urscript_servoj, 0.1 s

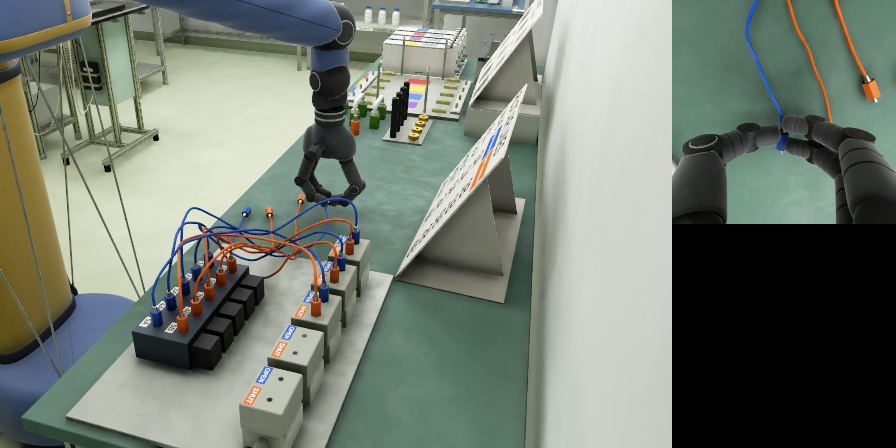R joints 84 24 -105 75 -71 -2 -28, 882 -141 35, 1 0 -100, -98 19 -1, 3, tips 0 -16 159, 15 7 160, -15 13 161. Torso joints 847. Camera 1176 -1233 622, -22 84 -49, 97 26 2
servoj([1.4612, 0.4218, -1.8372, 1.3022, -1.2354, -0.0269, -0.4865])
rq_move(250)
set_thumb([0.000, -0.016, 0.159])
set_index([0.015, 0.007, 0.160])
set_middle([-0.015, 0.013, 0.161])
set_torso([0.847])

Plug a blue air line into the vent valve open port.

servoj([1.4743, 0.4989, -1.7992, 1.4033, -1.2045, -0.0680, -0.4197])
rq_move(255)
set_thumb([0.000, -0.006, 0.153])
set_index([0.015, -0.001, 0.156])
set_middle([-0.015, 0.003, 0.156])
